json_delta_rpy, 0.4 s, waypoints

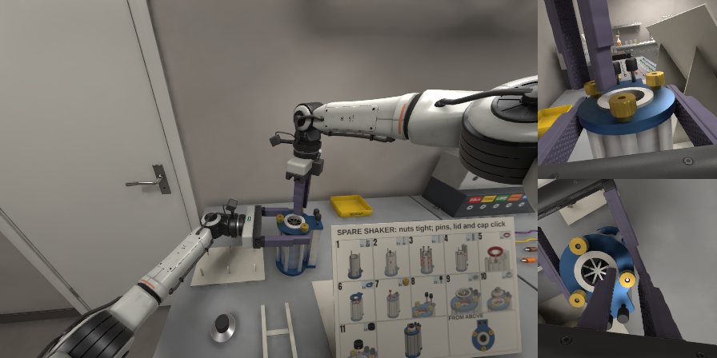R 591 -115 202, 0 0 -100, 83 -55 0, 30. L 555 -115 164, -3 -100 0, -100 3 0, 100. Base. Camera 161 -4 537, 87 -4 -48, -4 -100 0

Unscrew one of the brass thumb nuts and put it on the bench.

{"right": {"position": {"x": 0.0, "y": 0.0, "z": -5.0}, "rotation": {"roll": 0.0, "pitch": -0.1, "yaw": 0.1}, "grip": 0.08}, "left": {"position": {"x": -0.3, "y": 0.0, "z": -0.1}, "rotation": {"roll": 0.0, "pitch": 0.0, "yaw": -0.1}, "grip": 0.71}}
